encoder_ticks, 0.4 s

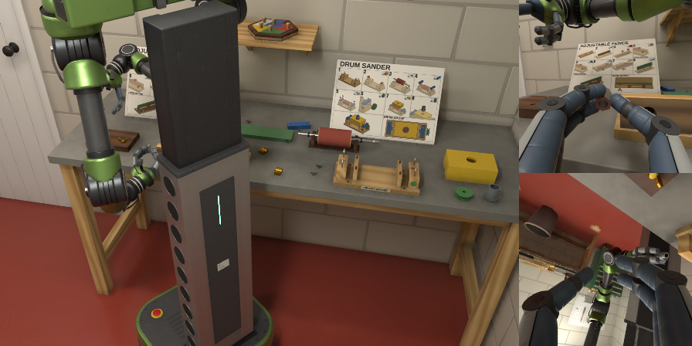R joints -10 22 81 74 -98 146, 481 39 192, -59 46 -67, -31 -89 -34, 26, tips 0 -22 146, 12 21 147, -12 21 147. L joints -22 -29 81 117 -69 -59, 300 -10 72, 75 -61 25, -61 -79 -11, 7, tips 0 13 145, 12 -8 146, -12 -13 147. Torso joints 727. Base. Camera -1166 622 1102, 63 -50 -59, -62 -78 -1
1929,2299,2974,2892,930,3704,26,0,-22,146,12,21,147,-12,21,147,1794,1722,2972,3380,1259,1378,7,0,13,145,12,-8,146,-12,-13,147,727,0,0,2048

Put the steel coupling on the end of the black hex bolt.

1929,2299,2972,2892,930,3703,26,0,-23,146,12,21,147,-12,21,147,1678,1677,3030,3326,1334,1565,0,0,7,143,12,-4,144,-12,-7,145,726,0,0,2048
